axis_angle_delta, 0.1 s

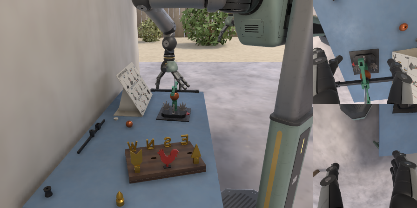R 459 -372 434, 0 0 -100, 76 65 0, 126, tips 0 -75 145, 23 74 147, 0 74 147, -23 74 147. L 456 196 227, -3 5 -100, 89 46 -1, 113, tips 0 67 146, 23 -98 133, 0 -64 147, -23 -102 130. Base. Camera -440 1050 609, 71 -60 -36, -65 -76 -2

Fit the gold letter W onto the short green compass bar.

right position: 0.1 0.0 0.0
left position: -1.9 4.0 -0.2; rotation: -0.02 0.18 -0.98 6.5; gripper: 9.8; thumb: 0.0 -0.9 -0.1; index: 0.0 -0.4 -0.4; middle: 0.0 0.8 -0.1; ring: 0.0 -0.1 0.0
base: 0.0 0.0 0.0
